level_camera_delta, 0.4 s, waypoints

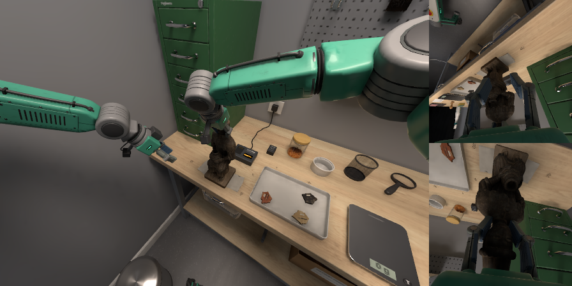R 29 340 441, 27 86 42, -84 0 54, 33. L -161 410 392, 47 85 25, -48 0 88, 38. Base. Head 8 42. Camera 604, 0 67 75, 100 0 0

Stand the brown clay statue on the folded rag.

R500495499500500500492 L500500500 B500500500 E499499
